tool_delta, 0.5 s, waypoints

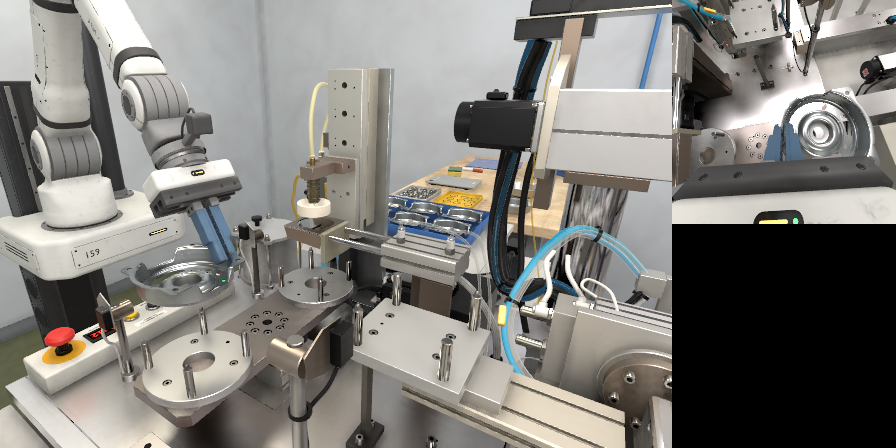R -151 212 473, 42 83 -36, -65 0 -76, 4. Camera 1316, 0 34 94, 100 0 0

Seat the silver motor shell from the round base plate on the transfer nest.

R659428542499501501496
